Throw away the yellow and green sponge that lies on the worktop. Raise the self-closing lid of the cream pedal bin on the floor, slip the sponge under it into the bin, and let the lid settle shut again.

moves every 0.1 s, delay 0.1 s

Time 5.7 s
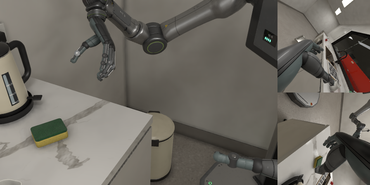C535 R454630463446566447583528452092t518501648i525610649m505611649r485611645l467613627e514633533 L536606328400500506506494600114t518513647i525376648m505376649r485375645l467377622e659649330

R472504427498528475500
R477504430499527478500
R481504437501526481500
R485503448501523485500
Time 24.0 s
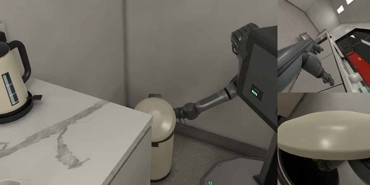C535 R523799595456587525413453513041t518522648i525581650m505582650r485575645l467576630e642724591 L536661328400500506506494600114t518513647i525376648m505376649r485375645l467377622e659705330

hold
hold
Rt500503500i500500501m500502500r500503500l500504501
Rt500494500i500512501m500513500r500517501l499518502
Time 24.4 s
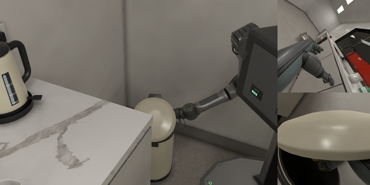C535 R522799595457587525413453513043t518522649i525582650m505582650r485575645l467577630e642724591 L537661328400500506506494600114t518513647i525376648m505376649r485375645l467377622e659705330

Rt500485500i500522500m500518500r500524500l499527500
Rt500485499i500521498m500519499r500526499l501523499
Rt500488499i500514498m500514499r500517499l502512498
Rt500495499i500505499m500507499l502504499
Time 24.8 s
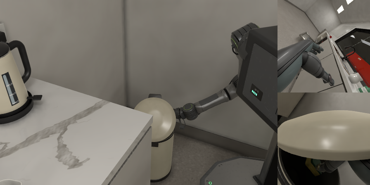C535 R522799595457587525413453513082t518506648i525606649m504605649r485605645l467605630e642724591 L537661328400500506506494600114t518513647i525376648m505376649r485375645l467377622e659705330

Rt500499500l500504499
hold
hold
hold
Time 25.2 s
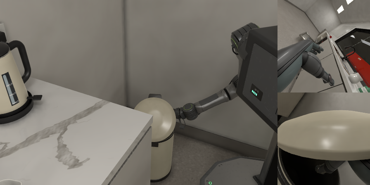C535 R522799595457587525413453514085t518505648i525607649m504607649r485607645l467609629e642724591 L537661328400500506506494600114t518513647i525376648m505376649r485375645l467377622e659705330

hold
R502493507503502500500
R503485515506502501500
R506477523509501501500
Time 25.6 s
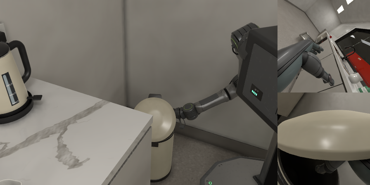C535 R523797597457586528413452513085t518505648i525607649m504607649r485607645l467609629e643723592 L536661328400500506506494600114t518513647i525376648m505376649r485375645l467377622e659705330

R507474527510500501500
R508475531511500502500
R508477532512500502500
R508484530511499502500
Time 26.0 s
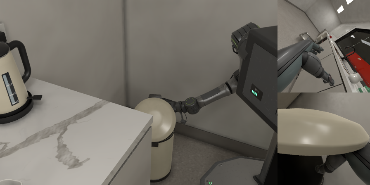C535 R525788607455581538414449507085t518505648i525607649m504607649r485607645l467609629e646717599 L537660328400500506506494600114t518513647i525376648m505376649r485375645l467377622e659705330

R507491527510499502500
R507499525509499502500
R506504525509500502500
R506510523508500501500
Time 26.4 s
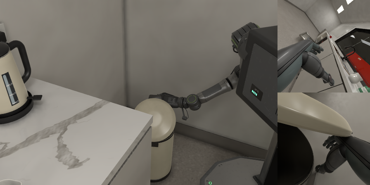C535 R528786617453575547415447499085t518505648i525607649m504607649r485607645l467609629e647714603 L537661328400500506506494600114t518513647i525376648m505376649r485375645l467377622e659705330

R505515521506500501500
R504523520
R504530521502500500500
R503535522
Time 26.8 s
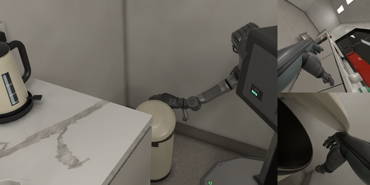C535 R529794625452571551416446496085t518505648i525607649m504607649r485607645l467609629e643716602 L537661328400500506506494600114t518513647i525376648m505376649r485375645l467377622e659705330

R503536523
R502537522
R502536522
R501535518
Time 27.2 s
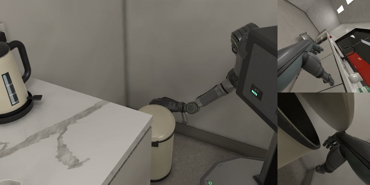C535 R530807633452571551416446496085t518505648i525607649m504607649r485607645l467609629e635721599 L536661328400500506506494600114t518513647i525376648m505376649r485375645l467377622e659705330

R501532514
R501526509
R501519505
R501512502
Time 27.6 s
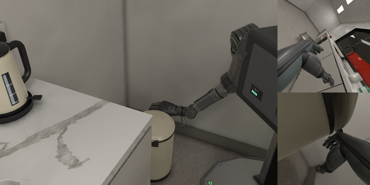C535 R530817637452571551416446496085t518505648i525607649m504607649r485607645l467609629e626725595 L536660328400500506506494600114t518513647i525376648m505376649r485375645l467377622e659704330

R501508501
R500505500
R500504500
R500504500
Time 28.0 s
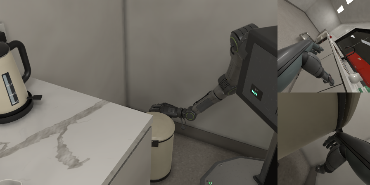C535 R530819637452571551416446496085t518505648i525607649m504607649r485607645l467609629e624727594 L537660328400500506506494600114t518513647i525376648m505376649r485375645l467377622e659704330

R501504501
R501505501
R500504502
R501505508
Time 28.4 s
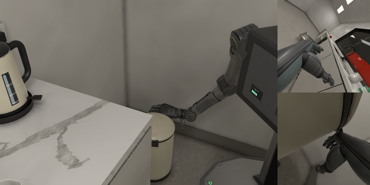C535 R530821637452571551416446496085t518505648i525607649m504607649r485607645l467609629e621727593 L537661328400500506506494600114t518513647i525376648m505376649r485375645l467377622e659705330

R501504515
R502499523
R503491527
R502475526
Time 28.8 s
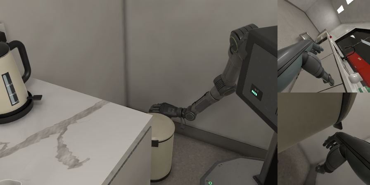C535 R531821644452571551416446496085t518505648i525607649m504607649r485607645l467609629e617727595 L536661328400500506506494600114t518513647i525376648m505376649r485375645l467377622e659705330

R503463523
R502459518
R502464513
R501477508
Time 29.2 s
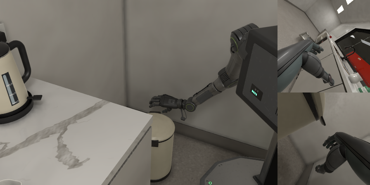C535 R531809651453572551415447496085t518505648i525607649m504607649r485607645l467609629e627719605 L537660328400500506506494600114t518513647i525376648m505376649r485375645l467377622e659705330

hold
hold
hold
R500499500
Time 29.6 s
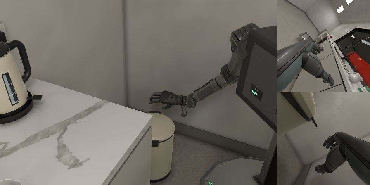C535 R532806652452572551415447496085t518505648i525607649m504607649r485607645l467609629e629717607 L536661328400500506506494600114t518513647i525376648m505376649r485375645l467377622e659705330

hold
hold
hold
hold
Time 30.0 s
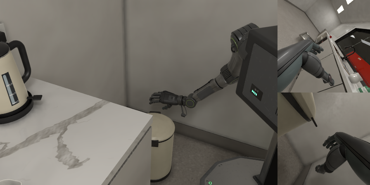C535 R531806652452571551416447496085t518505648i525607649m504607649r485607645l467609629e629717606 L536660328400500506506494600114t518513647i525376648m505376649r485375645l467377622e659705330

hold
hold
hold
hold
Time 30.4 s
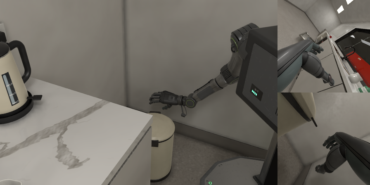C535 R531806652452571551416447496085t518505648i525607649m504607649r485607645l467609629e629717606 L536660328400500506506494600114t518513647i525376648m505376649r485375645l467377622e659705330

done
